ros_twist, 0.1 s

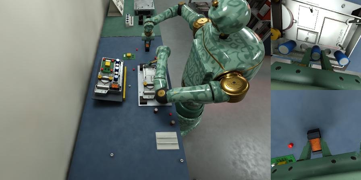R 400 -449 44, -1 1 -100, -100 0 1, 27. L 335 -80 69, 0 0 -100, 0 -100 0, 28. Base. Camera 504 557 819, 1 -55 -84, -100 0 -1

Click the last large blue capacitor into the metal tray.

right_twist: {linear: {x: 0.000, y: 0.000, z: 0.000}, angular: {x: 0.00, y: 0.00, z: 0.00}}
right_gripper: {position: 0.012}
left_twist: {linear: {x: 0.000, y: 0.000, z: 0.000}, angular: {x: 0.00, y: 0.00, z: 0.00}}
left_gripper: {position: 0.043}
cmd_vel: {linear: {x: 0.000, y: 0.000}, angular: {z: 0.00}}
